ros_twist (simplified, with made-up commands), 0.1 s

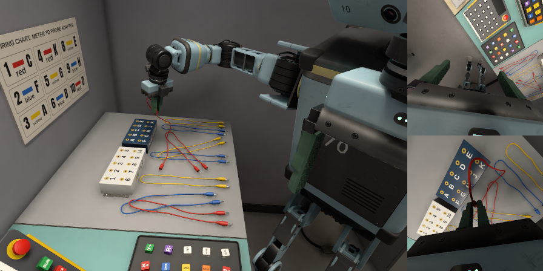R 272 -635 157, 1 -13 -99, -99 -13 0, 11. L 486 115 417, 0 -1 -100, 0 -100 1, 110. Base. Camera 696 134 587, -56 -63 -53, -77 63 7

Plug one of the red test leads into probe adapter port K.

right_twist: {linear: {x: -0.034, y: -0.128, z: 0.005}, angular: {x: -0.50, y: -0.12, z: 0.46}}
right_gripper: {position: 0.000}
left_twist: {linear: {x: 0.000, y: 0.000, z: 0.000}, angular: {x: 0.00, y: 0.00, z: 0.00}}
left_gripper: {position: 0.110}
cmd_vel: {linear: {x: 0.000, y: 0.000}, angular: {z: 0.00}}
